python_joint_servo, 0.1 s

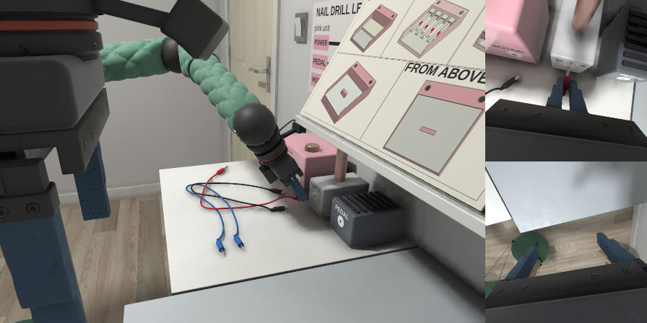R joints -66 82 94 116 100 -116 21, 475 -665 279, 0 0 -100, 0 -100 0, 110. L joints 98 5 -104 89 -116 74 -89, 835 -226 53, 54 0 -84, 0 -100 0, 13. Torso joints 509. Base. Camera 531 -870 411, 23 90 -37, 97 -25 -1
right.servo_j([-1.151, 1.437, 1.643, 2.030, 1.742, -2.021, 0.362])
right.gripper.move(0.110)
left.servo_j([1.705, 0.093, -1.816, 1.552, -2.026, 1.298, -1.558])
left.gripper.move(0.013)
torso.move(0.509)
base.move(0.000, 0.000, 0.000)

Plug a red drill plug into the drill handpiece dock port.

left.servo_j([1.704, 0.091, -1.816, 1.538, -2.027, 1.293, -1.568])
left.gripper.move(0.000)
